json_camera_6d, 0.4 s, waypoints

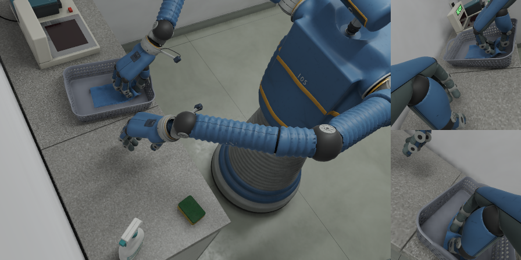R -275 -175 1587, -17 51 84, -82 41 -41, 18, tips 27 52 198, 37 95 200, 7 95 200, -22 96 194. L -191 45 1382, -16 51 84, 90 42 -9, 44, tips 27 -39 198, 37 -110 200, 7 -110 200, -22 -110 193. Camera 2199, 16 -51 -84
{"right": {"position": [-0.275, -0.175, 1.587], "rotation": [0.549, 0.759, -0.350, -0.819, 0.405, -0.407], "gripper": 0.018, "thumb": [0.027, 0.052, 0.198], "index": [0.037, 0.095, 0.200], "middle": [0.007, 0.095, 0.200], "ring": [-0.022, 0.096, 0.194]}, "left": {"position": [-0.191, 0.045, 1.382], "rotation": [0.401, -0.746, 0.532, 0.902, 0.423, -0.086], "gripper": 0.044, "thumb": [0.027, -0.039, 0.198], "index": [0.037, -0.110, 0.200], "middle": [0.007, -0.110, 0.200], "ring": [-0.022, -0.110, 0.193]}}

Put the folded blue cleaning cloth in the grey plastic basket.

{"right": {"position": [-0.275, -0.175, 1.587], "rotation": [0.550, 0.759, -0.350, -0.819, 0.406, -0.407], "gripper": 0.003, "thumb": [0.027, 0.058, 0.198], "index": [0.037, 0.086, 0.200], "middle": [0.007, 0.087, 0.200], "ring": [-0.022, 0.087, 0.194]}, "left": {"position": [-0.191, 0.045, 1.382], "rotation": [0.400, -0.746, 0.532, 0.902, 0.423, -0.086], "gripper": 0.045, "thumb": [0.027, -0.040, 0.198], "index": [0.037, -0.110, 0.200], "middle": [0.007, -0.110, 0.200], "ring": [-0.022, -0.110, 0.193]}}
